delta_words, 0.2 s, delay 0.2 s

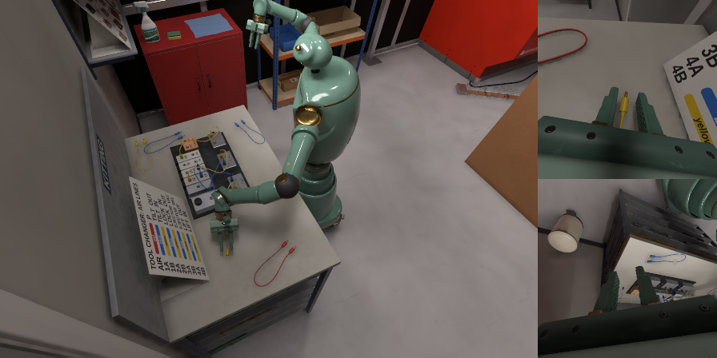R -84 866 1581, -23 90 -37, 86 1 -52, 26. L -170 1123 486, 8 65 -76, -100 0 -10, 28. Base. Camera 2020, 0 80 60, 100 0 0

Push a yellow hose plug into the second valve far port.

R right 0 L left 3 down 29 away 7 ccw 1 B500500500
